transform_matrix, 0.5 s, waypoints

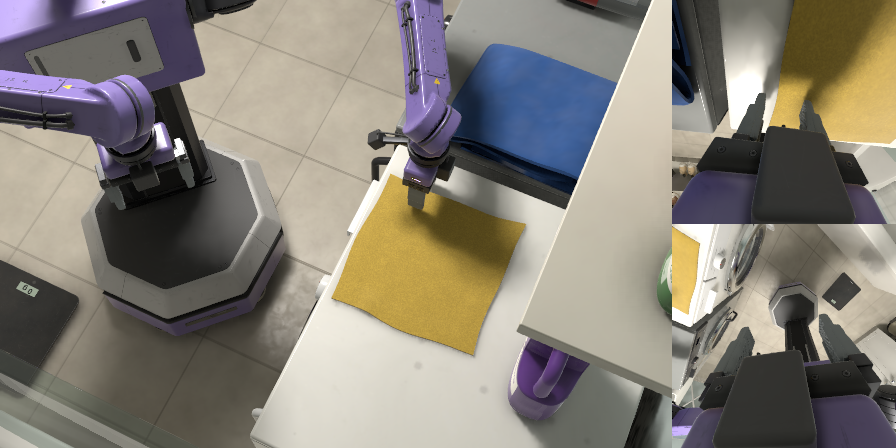R 423 33 296, 0 0 -100, 0 -100 0, 94. L 441 465 28, 3 -3 -100, 72 -69 5, 50. Camera 1083 123 1448, -40 11 -91, 33 94 -3
right matrix: 1.000 0.000 0.000 0.423 0.000 -1.000 0.000 0.033 0.000 0.000 -1.000 0.296; gripper: 0.094
left matrix: 0.688 0.725 0.035 0.441 0.726 -0.687 -0.029 0.465 0.003 0.045 -0.999 0.028; gripper: 0.050

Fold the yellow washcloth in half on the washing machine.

right matrix: 1.000 0.000 0.000 0.423 0.000 -1.000 0.001 0.033 0.000 -0.001 -1.000 0.296
left matrix: 0.690 0.724 0.032 0.444 0.724 -0.689 -0.029 0.460 0.001 0.043 -0.999 0.014; gripper: 0.025
